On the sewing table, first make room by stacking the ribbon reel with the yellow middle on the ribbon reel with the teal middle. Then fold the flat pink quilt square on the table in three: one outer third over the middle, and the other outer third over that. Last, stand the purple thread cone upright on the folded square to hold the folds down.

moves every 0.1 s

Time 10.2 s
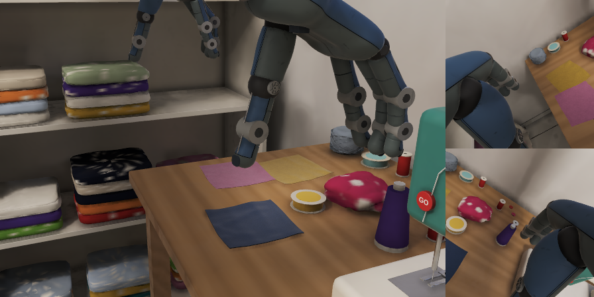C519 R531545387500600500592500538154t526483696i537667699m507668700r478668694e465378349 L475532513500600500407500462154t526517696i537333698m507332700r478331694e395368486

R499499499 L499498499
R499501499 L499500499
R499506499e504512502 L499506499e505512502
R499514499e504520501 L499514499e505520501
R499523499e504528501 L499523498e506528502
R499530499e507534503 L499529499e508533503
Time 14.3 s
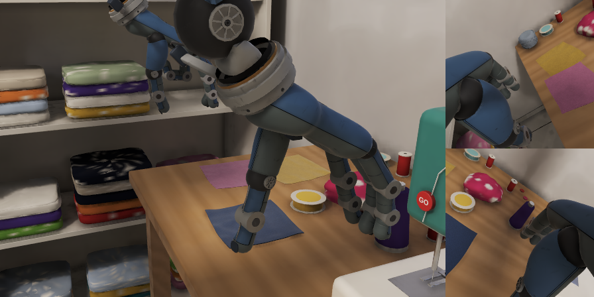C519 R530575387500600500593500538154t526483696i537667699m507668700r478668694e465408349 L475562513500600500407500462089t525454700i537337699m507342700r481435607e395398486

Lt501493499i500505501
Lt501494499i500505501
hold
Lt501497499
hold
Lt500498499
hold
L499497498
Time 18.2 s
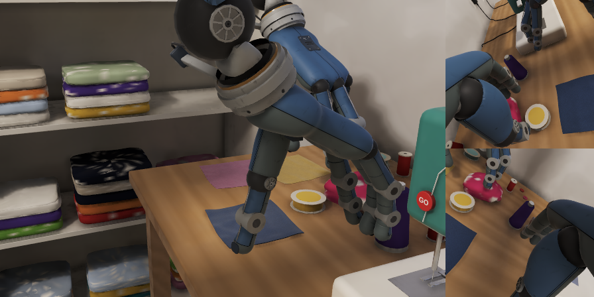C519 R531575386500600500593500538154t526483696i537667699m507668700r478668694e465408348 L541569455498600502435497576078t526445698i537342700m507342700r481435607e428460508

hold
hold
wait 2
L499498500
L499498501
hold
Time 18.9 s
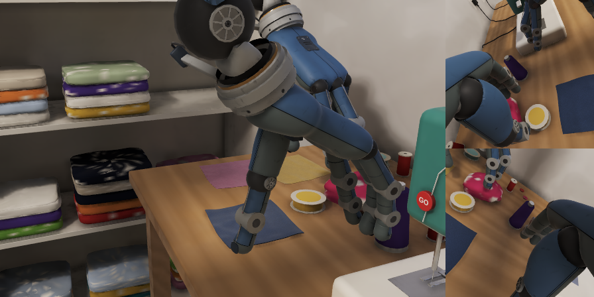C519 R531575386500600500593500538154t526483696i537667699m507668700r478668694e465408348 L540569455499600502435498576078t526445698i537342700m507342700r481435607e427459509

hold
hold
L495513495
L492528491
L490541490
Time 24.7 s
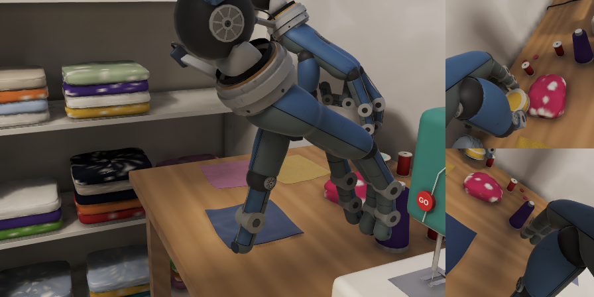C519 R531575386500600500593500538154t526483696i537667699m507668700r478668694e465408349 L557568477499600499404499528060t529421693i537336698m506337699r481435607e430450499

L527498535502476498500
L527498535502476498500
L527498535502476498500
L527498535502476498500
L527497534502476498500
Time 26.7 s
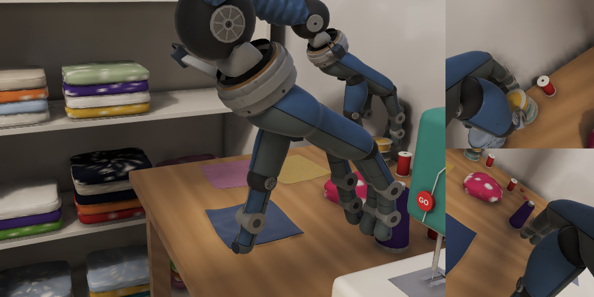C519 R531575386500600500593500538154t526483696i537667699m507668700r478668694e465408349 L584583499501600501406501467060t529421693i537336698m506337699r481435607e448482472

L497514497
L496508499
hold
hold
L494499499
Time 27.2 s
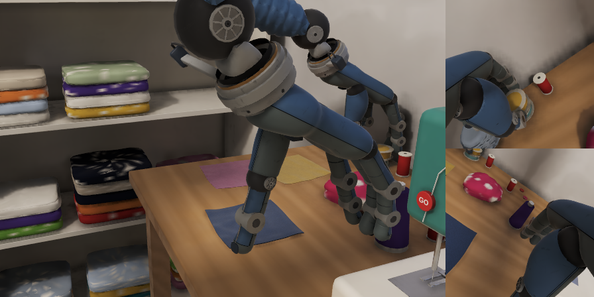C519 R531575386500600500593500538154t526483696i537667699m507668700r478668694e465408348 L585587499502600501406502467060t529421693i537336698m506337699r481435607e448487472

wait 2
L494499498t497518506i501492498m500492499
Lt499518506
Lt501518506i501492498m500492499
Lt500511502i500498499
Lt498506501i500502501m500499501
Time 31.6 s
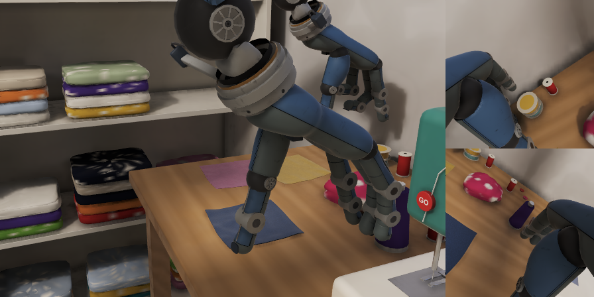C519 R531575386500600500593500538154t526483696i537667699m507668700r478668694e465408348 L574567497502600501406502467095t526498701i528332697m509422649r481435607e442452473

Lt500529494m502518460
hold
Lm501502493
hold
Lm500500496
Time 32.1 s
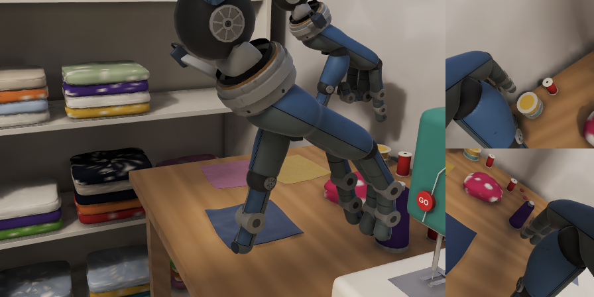C519 R531575386500600500593500538154t526483696i537667699m507668700r478668694e465408348 L574567497502600501406502467109t526517696i527335698m511430620r481435607e442452473

Ri499500500m500494500r500499500
Ri496500500m500463495r500476502
Ri492500499m501420467r500432487
Ri491500499m503420438r503404443
Rm504452435r504429418
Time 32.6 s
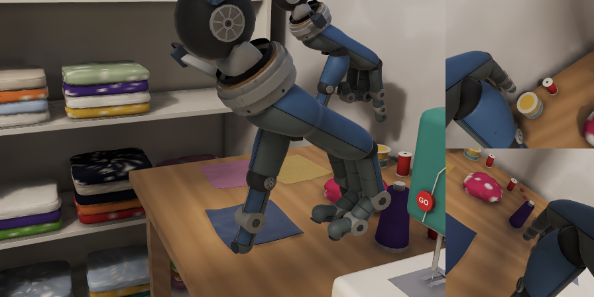C519 R531575386500600500593501538115t526483696i528667698m509579650r479575656e465408348 L574567497502600501406502467110t526518696i527335698m510430620r481435607e442452473

Rm502483462r503472433
Rr501500474
Rm500497491r500500492
Rr500500497
Rt500501500i500495501 Lt501499500i500501500
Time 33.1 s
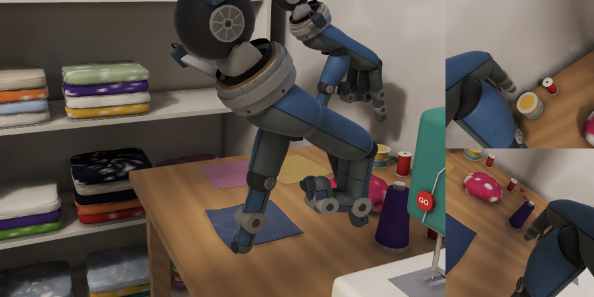C519 R531575386500600500593500538110t526482696i527667698m510570620r481565607e465408348 L574567497502600501406502467109t526517696i527335698m510430620r481435607e442452473

R497497505501500500500t500509502i500484502m500500499 L492498500t500491502i499509502
R495495513502499501500t500514502i500482502 L483497501498501499500t500488501i499513501
R492492521503499501500t500514501i500485500 L474496502497501499500t500484501i500508499
R490489528503499501500t500508500i500488500 L468494503496502499500t500488500i500504498
R487488533504499502500i500488500 L463495502495502499500t500488500i500508499
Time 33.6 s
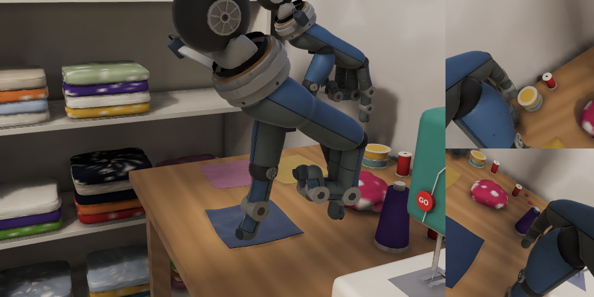C519 R528573394498600503592501539080t526500701i527641700m510570619r481565607e464407349 L566567498504600498405503468082t527498698i527351700m510430620r481435607e439445476

R486487537505498502500i500487500 L459495503494502500500t500488500i500513500
R486487538506498502500t500504498i500487500 L456495503493502500500t500488500i500513500
R486487539506498502500t500510500i500488498 L455495502493503500500t500489500i500513500
R485488539506499502500t500512500i501488490 L454495502493503500500t500490500i500512500
R485488541506498503500t500512500i503488483 L454496502493503501500t500490500i500512496
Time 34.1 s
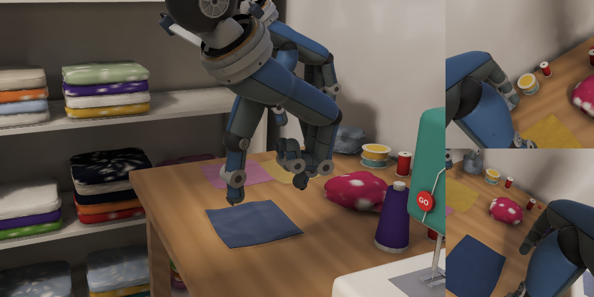C519 R522568410495599510591501541059t526510698i528619692m510570619r481565607e460406352 L548565499506599490404503471053t527480698i527373699m510430620r481435607e428431487

R485490541506498503500t500511500i503489483 L454497503493503501500t500491497i502512488
R486492541506498503500t500512500i503490490 L454498502493503501500t501491493i504513480
R485495541506498502500t500511499i502490496 L454500502493502501500t502491486i503510484
R485496541507499502500t501511494 L454501502493502500500i502510492
R484499541506499502500t502512489i500494500 L454502502494502500500t500499495i501510498
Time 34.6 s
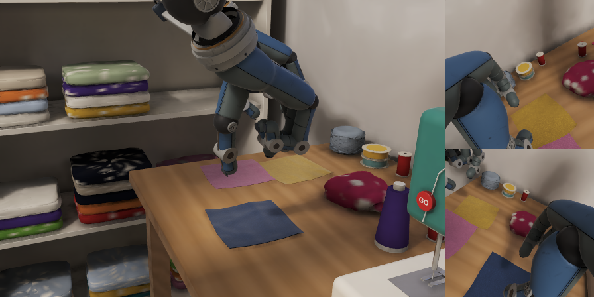C519 R516566429491598517590501543033t528528694i532603679m510570619r481565607e459407356 L528565501507598482404502474029t529466684i531393678m511430620r481435607e414425501

R485502540506499502500t502512482i500497500 L454504502494503501500t501495493i501505500
R485504540506498502500t501511484 L455505501494503501500t501488492i501504500
R485506540506498502500t500508490 L455506502494503501500t501488493i500502500
R486508540506499502500t500507496 L456507501494502500500t500491497
R486509540506499502500t501506499 L456509501494502500500t500494499
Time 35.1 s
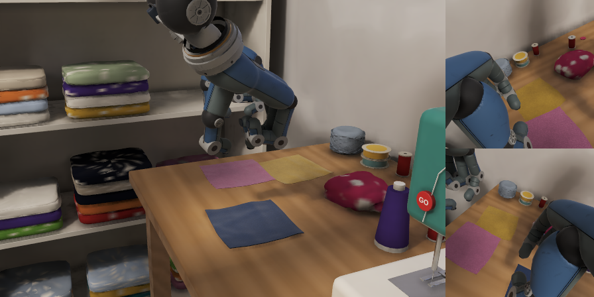C519 R510569447487596524589501545016t529544676i532602679m510570619r481565607e460412362 L509568502508596474403502477013t529453676i532398678m511430620r481435607e399424516

R486511538506499502500t501505500 L456512500493503500500t500496499i500502499m500500499r500500499
R486514537506499501500t500504500i500498499r500500499 L458514500493503500500t500499500i500501500m500500499
R487518533505499501500t501506499i501495498m500500497r500500496 L464517497494503500500t500500499i500503499r500500499
R489520529t500500499i500498499m500501500r500500499 L472521494t501497498i501506498m500500495r500500496
R491521524t501503498i501495498m500500497r500500498 L480523490t500499500i500502500m500500501r500501500
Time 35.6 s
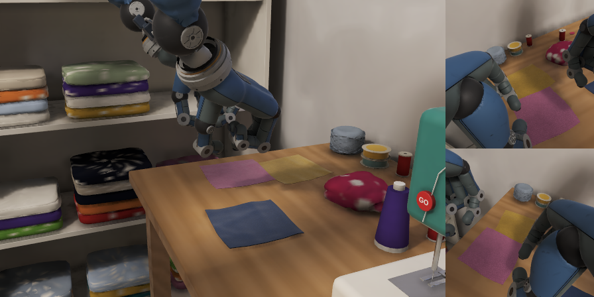C519 R504576463484594529589500546009t530550675i532599677m510570618r481565605e464421370 L494576501508594467402501480007t530449674i532403677m511430616r481435604e385431531

R492521519t499499501i499502501m500500502r500500502 L487523489t500501501i500498501r500500502
R494519514 L492520489
R494517510501500500500 L496518490
R497512507t500499500 L499513492500500501500
R498506503
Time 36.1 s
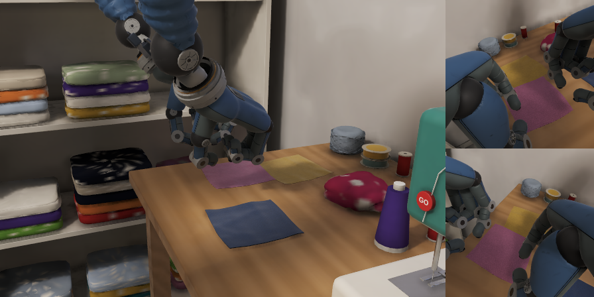C519 R502584469484594530588500547010t529550676i532600678m510570619r481565606e464429377 L492584497507594467402500480010t530451676i532400678m511430620r481435607e390436531

L500501497
hold
hold
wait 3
R499498498 L500499498
R499497497 L501499498
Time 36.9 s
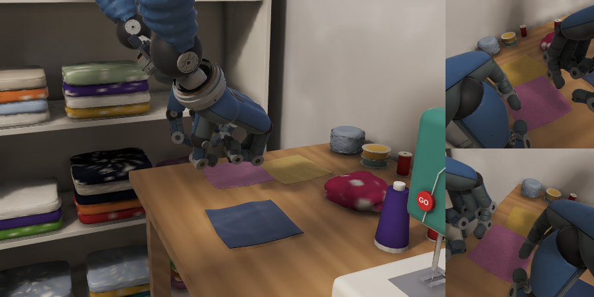C519 R502584469484594530588500547010t529550676i532600678m510570619r481565606e465430377 L492585497507594467402500480010t530451676i532400678m511430620r481435607e390436531

hold
hold
hold
R498509499500501500500 L499507499500501500500
R497518499500502500500e509521508 L499517499500502500500
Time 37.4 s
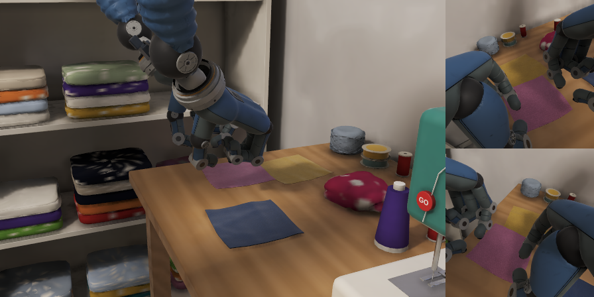C519 R502585468484594530589500546010t529550676i532600678m510570619r481565606e465430377 L492586497507594467402500480010t530451676i532400678m511430620r481435607e391436531

R496526498500503500500e515528506 L498523499500503500500
R497525499e519529501 L498523499
R498521498e519527499 L499519500
R498516498501501500500e517524498 L499515499
R499512498e512520500 L498512498
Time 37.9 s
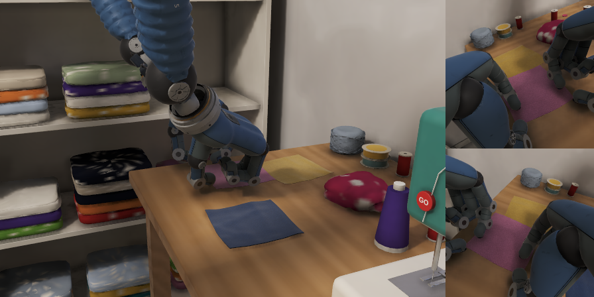C519 R501595468485594531590500544010t529550676i532600678m510570619r481565606e471439377 L492595497506594466401500483010t530451676i532400678m511430620r481435607e393445534

R499510498e508517502 L499510498
R499506499e504512503 L499506499
Re502508503
hold
L499500499i499499501
Lt499500501
Ri500501501
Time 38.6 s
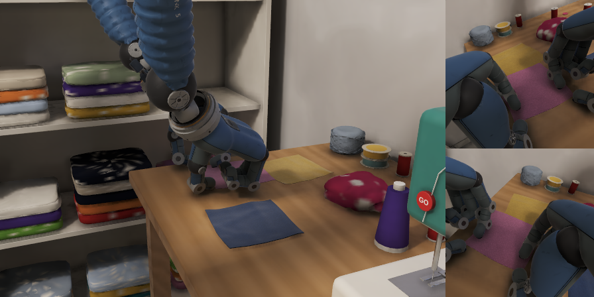C519 R501597468485594531590500544010t530550675i532600678m510570619r481565606e473442377 L492597497506594466402500483010t530451676i532400678m511430620r481435607e394448535

Rt500505501i501496501 Lt499495500i500504500
hold
Ri500495500 Li501505500
Rt500502500i500495500 Lt500498500i501504500
Rt499502500i500495500 Lt500498501i501504501
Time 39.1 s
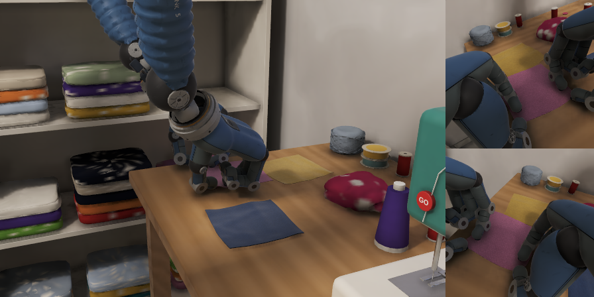C519 R501597468485594531590500544001t530555676i533594678m510570619r481565606e473442377 L492597497506594466402500483002t530446675i533406678m511430620r481435607e394448535

Rt499502500i500495500 Lt500498501i500504501
Rt499503500i500495500 Lt500497500i500504500
Rt500503500i501495500 Lt499496500i500505500
Rt500504500i501495500 Lt499496500i500505500
Ri501495500 Lt499497500i500504500
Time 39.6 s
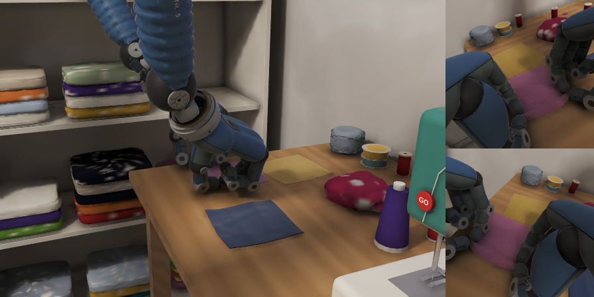C519 R501597468485594531590500544000t530558676i534587679m511570619r481565606e473442377 L492597497506594466402500483000t530442676i533412679m511430620r481435607e394448535

Rt499504500i500495500 Lt500496500i501505500
Rt499500500i499500500 Li501505500
Rt500504499i500496498m500500499r500500499 Lt500496501
Rt501508497i502492496m500500495r500500495 Lt499496500i500503499
Rt501511496i502489495m500499495 Lt499496500
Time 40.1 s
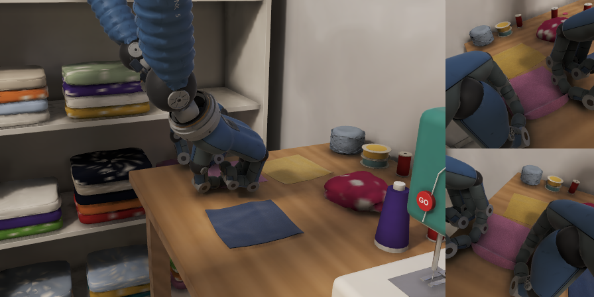C519 R501598468485594531590500544000t530561675i534583678m511570616r481565603e473442377 L492597497506594466402500483000t530438676i534416679m511430620r481435607e394447535

Rm500500495r500500495 Lt499499499
Rm500500495r500500495 Lt500495498i501506497m500500496r500500496
Rt501510496m500500495 Lt501492496i502510495m500501495r500500495
R496499497i502491495m500500495r500501496e503504500 L496499498t501490496i502511494m500501495r500500495
R491496496m500500495r500501496e506503495 L491496496m500500495r500500495
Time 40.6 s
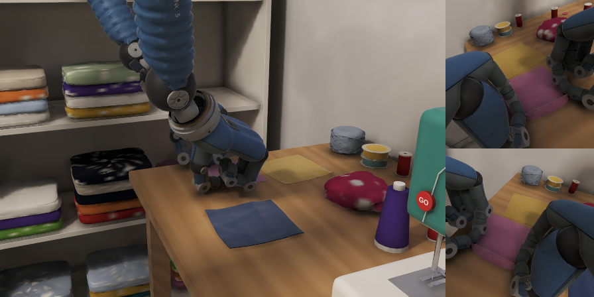C519 R500598468485594531590500544000t530561675i534583678m511570608r481566596e473442377 L491597497506594466402500483000t530438676i534417679m511431614r481435601e394447535

R485494494m500500495r500501496e506501493 L485494494m500500495r500500495
R482494493m500500495r500501496e504501496 L482494493m500500495r500499496e494498502
R485495494m500501496r500501497e501500499 L484495494500501500500t501491496i502509495m500500495r500499496e496499502
R491496496m500502498r500502498e500501501 L491495496t501490496m500500495r500499496e497502503
R498494499m500502499r500502498e499500501 L498493498i502510494m500500495r500499496
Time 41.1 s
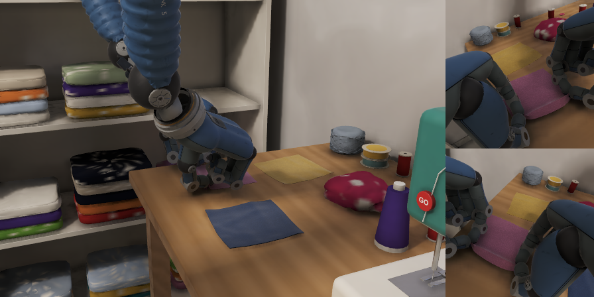C519 R495596467486594531590499543000t529561676i534582678m511571602r481568591e474440375 L486596495507594466401501483000t530438676i534417679m511430606r481434594e392444534

R502489500t501507497i501494497m500501499e498496500 L503489499t501491496i502509495m500499496r500499496
R505486501t501504498i500496498m500501499 L505486500t500494498i501506497m500499497r500498497
R508486501 L508486501t500495498i501505498m500498497r500498498
R511489502 L510488502i500505497
R513492503 L513492503
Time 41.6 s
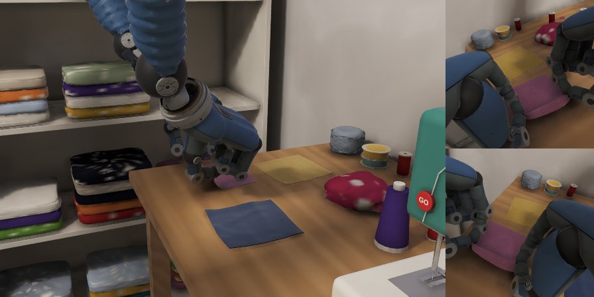C519 R498592468485594531590500544000t529561676i534582678m511572601r481569590e473437374 L489591496506594466401500483000t530438676i534417679m511428601r481431590e391442534

R514496503 L514495503
R514499503 L514499503
R513502503 L513502503
R512505503 L512505503
R511506502 L510507503i501506497
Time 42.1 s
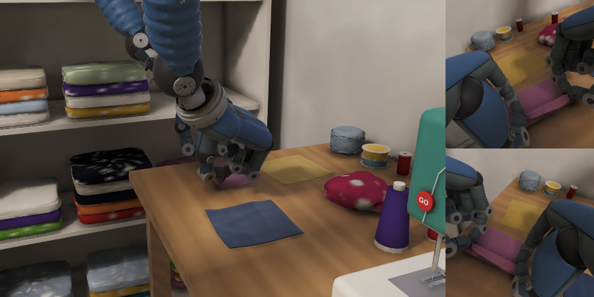C519 R504593469484594531590501544000t529561676i534582678m511572601r481569590e474439374 L495593498505594466401499484000t530438676i534417679m511428601r481431590e392445534

R509508502 L509507502i501505497
R506506501 L506506500t500494497i501506497
Lt500495497i501505497
hold
Lt500495498
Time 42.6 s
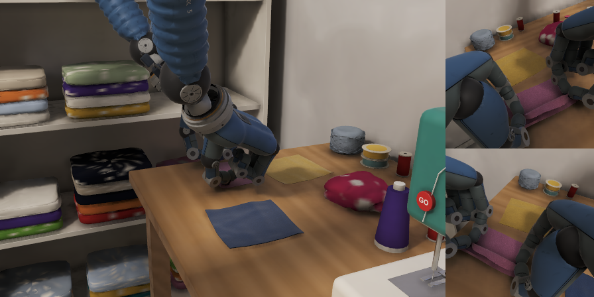C519 R506595470485594531590500544000t529561676i534582678m511572601r481569590e475442374 L497595499505594466401500483000t530439676i534418678m511428601r481431590e394448535

hold
hold
Ri501497499 Lm500500501
Rt501500499i500503499m500500503r500499504 Lt500500499i500498499m500500503r500501503
Rt500492500i498513500m500498510r500496510 Lt500509501i499487500m500502511r500502508
Rt500486502i497519501m500496513r500499511 Lt500515500i498482500m500500511r501505512
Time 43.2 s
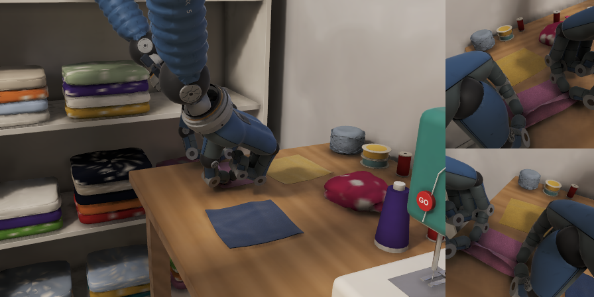C519 R506595470485594531590500544000t529557675i533591678m511571608r481566597e475442374 L497595499506594466401500483000t530443676i533410678m511430608r481433596e394448535

Rt500487501i498517501m500499513r500499509 Li498483501m500501507r500504511
Rm500500508r500499508 Lm500500503r500501508
Li499496500m500501508
Rm500500503 Lt500501500
hold
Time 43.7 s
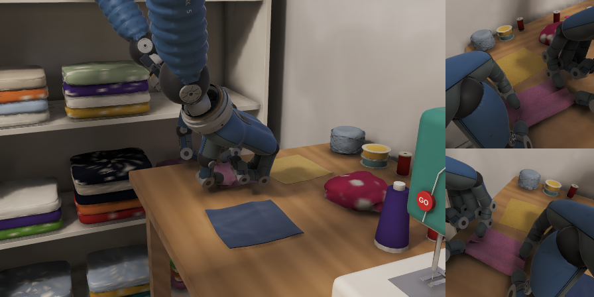C519 R506595470485594531590500544015t529546676i532604678m511570619r481565607e475442374 L497595499506594466401500483015t530454676i531396678m511430620r482435606e394448535

hold
R500499499 L500498499
R502500501 L502499498
R504501503 L505500498
R507500504 L509500499
R510500503 L512500501
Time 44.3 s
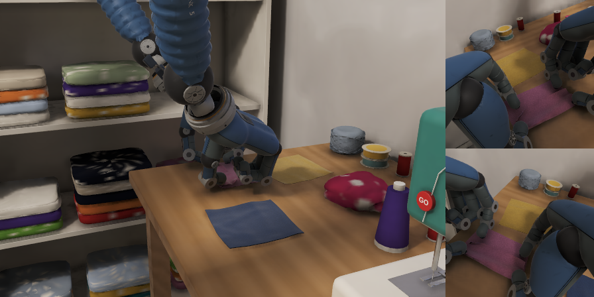C519 R508596471485594531590500544015t529546676i532604678m511570620r481565607e475443375 L499596499506594466401500483015t530454676i531396678m511430620r482435606e395449534

R513499503 L514499502
R514499503 L514499503
R514500503 L514500503
R513500503 L513499503
R510494502 L509493502
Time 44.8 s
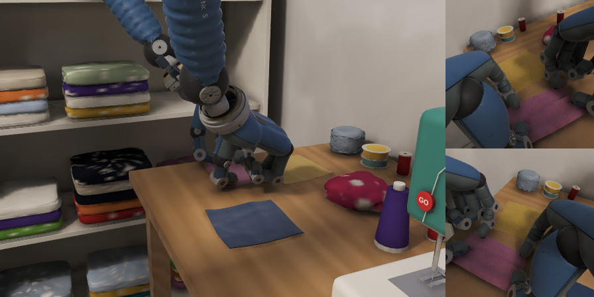C519 R514596473484594531590501544015t529546676i532604678m511570620r481565607e476445376 L505596501505594466401499484015t530454676i531396678m511430620r482435606e397453535

R507485500 L506485502
R508476500501500498500 L507476502500499498500
R511472500501500498500 L510472503
R515473502501500497500 L515472504501500497500
R518476504 L517476505501500497500
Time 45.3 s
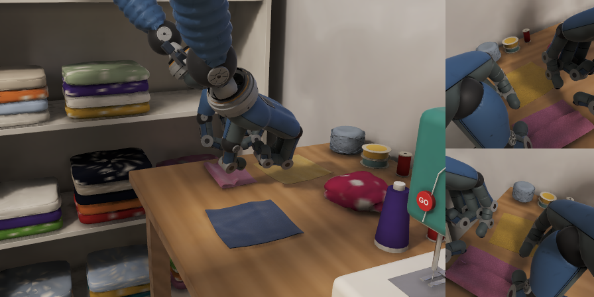C519 R519587474487594532590498544015t529546676i532604678m511570620r481565607e474440374 L510587502508594466401502483015t530454676i531396678m511430620r482435606e395449535

R513485503501500498500 L512484504
R506491501
R501496499
hold
hold
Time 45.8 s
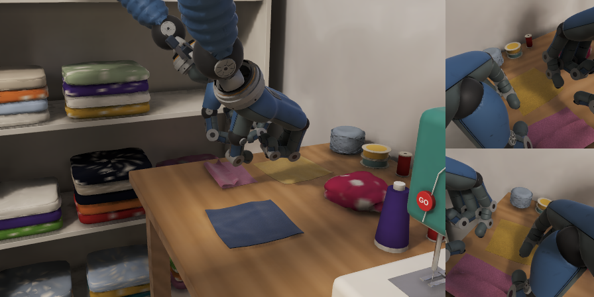C519 R521584475488594532590496544015t529546676i532604678m511570620r481565607e474438374 L512585504509594467402503483015t530454676i531396678m511430620r482435606e395449535

hold
R496509500t500502500i500499500m500500499 L497508499t500498500i500501500
R494518501t500505499i500496499m500500497r500500497 L494517501t500495499i500504499m500500497r500500498
R493525501500501500500t500502500i500499500m500500499r500500499 L493524502t500498500i500501500m500500499r500500501
R495524501t500504499i500496499m500500498r500500497 L494525502t500496499i500504499m500500497r500500498
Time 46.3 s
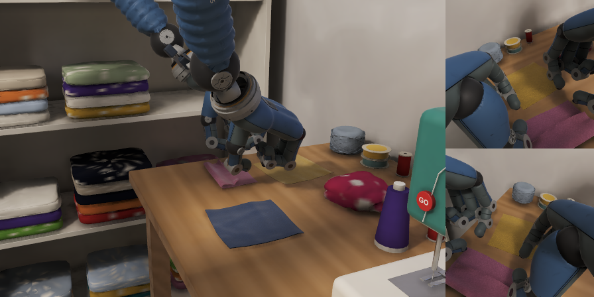C519 R520591476488594532590497543011t530549676i532602678m511570618r481565605e475442375 L511591504509594467402503483011t530450676i532398678m511430618r482435606e395452536

R496520500t500499500i500499500m500500501r500500501 L495521500t500500501i500501500m499500502r500500501
R497517499500500500500t501503499i501495499m500500498r500500498 L496517499t500499499i500503499m499500500r500500499
R498513498t500499500i500499500m500500502r500500502 L498512499501500499500t500501501i500499501m500500502r500500501
R499510498t500499501i500501501 L499509499t500501500r500500501
hold
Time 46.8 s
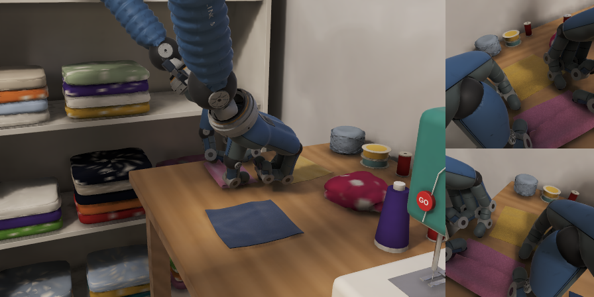C519 R519597476488594532590497543009t530550675i532600678m511569619r481565606e477448377 L510597505509594467401504483010t530450675i532399679m511430619r482435606e396458537

hold
R499502499 Lt499501501
Rt499498501
hold
Rt498498502
Rt499504501i500495500 Lt499496501i500505500
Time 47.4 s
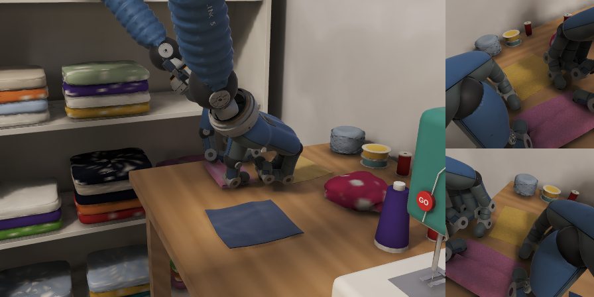C519 R519597476488594532590497543009t530550675i532601679m511570619r481565606e477449377 L510597505509594467402504483010t530450675i532399679m511430619r482435606e396458537

hold
Ri500495500 L499502498i501505500
Rt499502501i501495500 Lt499498501i501505500
Ri501495500 Li501505500
Rt499502501i501495500 Lt499498501i500505500
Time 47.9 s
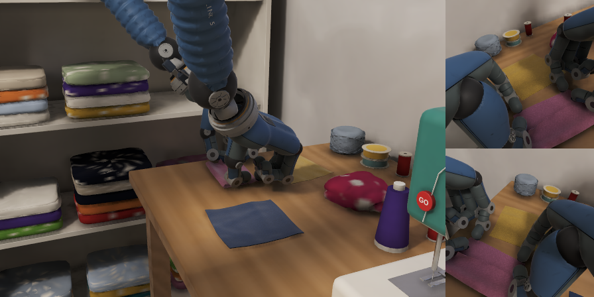C519 R519597476488594532590497543000t531555675i533592679m511570619r481565606e476449377 L510597505509594467402504483000t531445676i533407679m511430619r482435606e396458537

Rt499503501i500495500 Lt499497501i500505500
Ri500495500 Li501505500
Rt499503501i501495500 Lt499497500i501506499
Rt499503501i501495500 Lt499497500i501506499
Rt499503500i501495499 Lt498497500i500505499
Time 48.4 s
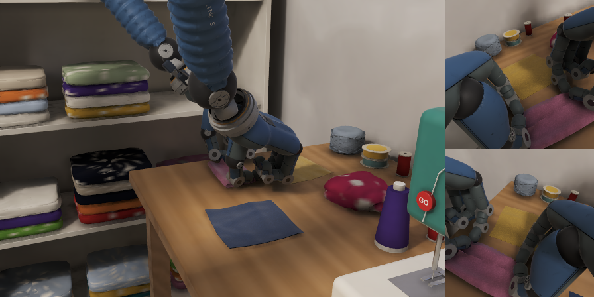C519 R519597476488594532590497543000t531560675i534585679m511570619r481565606e476449377 L510597505509594467402504483000t531440675i534416678m511430619r482435606e396459537

Rt498503500i500496499 Lt498497501i500504500
Rt499503500 Lt499497501
Rt499500500 Lt499497501
Rt499504499i501494497m500500496r500500497 Lt499498499i501504498m500500499r500500499
Rt500508497i502490495m500499495r500500495 Lt500494497i502508495m500500495r500500495
Rt500509496i502490494m500499495r500500495 Lt500491496i502511494m500501495
